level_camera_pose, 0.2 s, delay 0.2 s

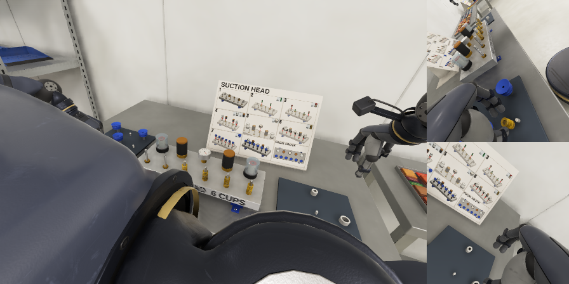R 383 282 371, 0 100 0, 33 0 95, 52, tips 15 13 124, 24 80 126, 6 80 126, -10 40 66, -21 39 60. L -401 439 560, 0 100 0, -99 0 15, 24, tips 15 -28 124, 24 -66 125, 6 -66 125, -10 -40 66, -22 -39 60. Base. Camera 489, 5 55 83, 100 -8 0
R596571343500600500533500595052t500500500i500500500m500500500r500500500l500500500 L400610390500600500401500515024t500500500i500500500m500500500r500500500l500500500 B500500500

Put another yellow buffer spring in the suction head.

Rl500500499 L400615390500600500401500515024t500499500
